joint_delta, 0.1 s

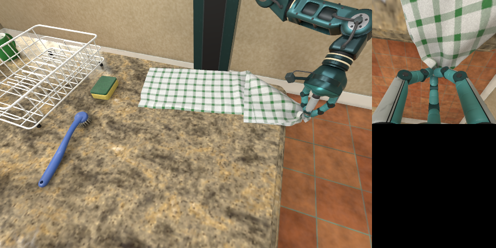R joints -55 57 35 -40 -81 -97, 482 456 26, 6 7 -100, -92 40 -3, 2, tips 0 -10 150, 7 4 150, -8 5 153. Torso joints 712. Camera 988 247 498, -57 -24 -79, -34 94 -4

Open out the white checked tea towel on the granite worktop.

R500498503500499499528t500523485i470483474m535480467
